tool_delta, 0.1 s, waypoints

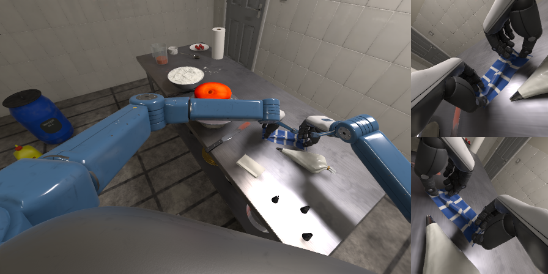R 494 621 531, 4 99 10, 2 -10 99, 26, tips 21 43 176, 30 90 178, 6 90 178, -18 90 172, -39 94 155. L 331 622 585, 3 99 10, -59 10 -80, 27, tips 21 -43 176, 30 -91 178, 6 -91 178, -18 -91 172, -39 -94 155. Camera 652, 0 75 67, 100 0 0

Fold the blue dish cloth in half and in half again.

R500502485498500500501t500499500i500500500m500500500r500500500l500500500 L499498480501500500499t500500500i500500500m500499500r500500500l500500500
